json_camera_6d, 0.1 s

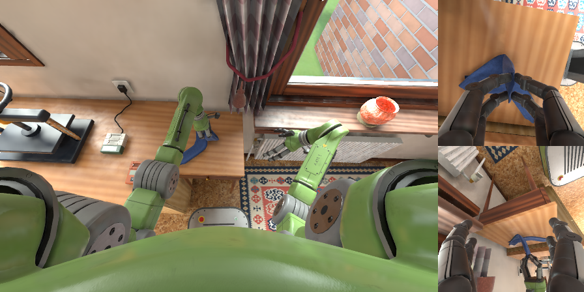R 261 -6 758, -48 15 86, -48 78 -40, 126, tips 18 -74 147, 18 74 147, -18 74 147, -18 -74 147. L -62 -64 802, 17 44 88, 9 88 -46, 0, tips 18 10 145, 18 -6 143, -18 -9 145, -18 7 144. Base. Camera 1545, 0 -45 -89
{"right": {"position": [0.261, -0.006, 0.758], "rotation": [0.735, 0.607, 0.303, -0.477, 0.780, -0.405], "gripper": 0.126, "thumb": [0.018, -0.074, 0.147], "index": [0.018, 0.074, 0.147], "middle": [-0.018, 0.074, 0.147], "ring": [-0.018, -0.074, 0.147]}, "left": {"position": [-0.062, -0.064, 0.802], "rotation": [0.981, -0.156, -0.116, 0.086, 0.884, -0.460], "gripper": 0.000, "thumb": [0.018, 0.010, 0.145], "index": [0.018, -0.006, 0.143], "middle": [-0.018, -0.009, 0.145], "ring": [-0.018, 0.007, 0.144]}, "base": [0.000, 0.000, 0.000]}

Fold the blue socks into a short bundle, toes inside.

{"right": {"position": [0.261, -0.006, 0.758], "rotation": [0.734, 0.607, 0.303, -0.477, 0.780, -0.405], "gripper": 0.126, "thumb": [0.018, -0.074, 0.147], "index": [0.018, 0.074, 0.147], "middle": [-0.018, 0.074, 0.147], "ring": [-0.018, -0.074, 0.147]}, "left": {"position": [-0.066, -0.052, 0.805], "rotation": [0.984, -0.054, -0.167, -0.027, 0.894, -0.447], "gripper": 0.000, "thumb": [0.019, -0.007, 0.136], "index": [0.018, 0.014, 0.132], "middle": [-0.018, 0.015, 0.132], "ring": [-0.018, -0.015, 0.132]}, "base": [0.000, 0.000, 0.000]}
